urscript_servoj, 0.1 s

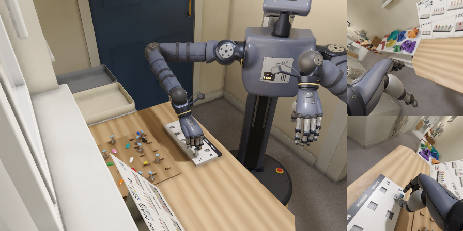R joints 33 89 -46 123 88 -40 -9, 430 -313 69, 2 4 -100, 76 64 4, 12, tips 15 28 125, 15 66 125, 7 44 67, -10 41 59, -22 41 54. L joints 82 15 -55 105 49 -115 66, 527 23 276, 0 0 -100, -100 0 0, 96, tips 15 12 123, 21 -106 124, 4 -106 125, -13 -107 122, -28 -104 102. Torso joints 630. Base. Camera 1306 -228 873, -79 -16 -59, -18 98 -2
servoj([0.5744, 1.5506, -0.8099, 2.1452, 1.5397, -0.7006, -0.1560]) # right
rq_move(224) # right
set_thumb([0.015, 0.028, 0.125]) # right
set_index([0.015, 0.066, 0.125]) # right
set_middle([0.007, 0.044, 0.067]) # right
set_ring([-0.010, 0.041, 0.059]) # right
set_little([-0.022, 0.041, 0.054]) # right
servoj([1.4359, 0.2606, -0.9562, 1.8262, 0.8585, -2.0102, 1.1573]) # left
rq_move(0) # left
set_thumb([0.015, 0.012, 0.123]) # left
set_index([0.021, -0.106, 0.124]) # left
set_middle([0.004, -0.106, 0.125]) # left
set_ring([-0.013, -0.107, 0.122]) # left
set_little([-0.028, -0.104, 0.102]) # left
set_torso([0.630])
set_base([0.000, 0.000, 0.0000])

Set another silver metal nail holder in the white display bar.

servoj([0.5895, 1.6043, -0.7905, 2.1282, 1.6569, -0.7104, -0.2423]) # right
rq_move(222) # right
set_thumb([0.016, 0.027, 0.125]) # right
set_middle([0.007, 0.043, 0.072]) # right
set_ring([-0.010, 0.041, 0.063]) # right
set_little([-0.022, 0.039, 0.057]) # right
set_base([0.000, 0.000, 0.0001])
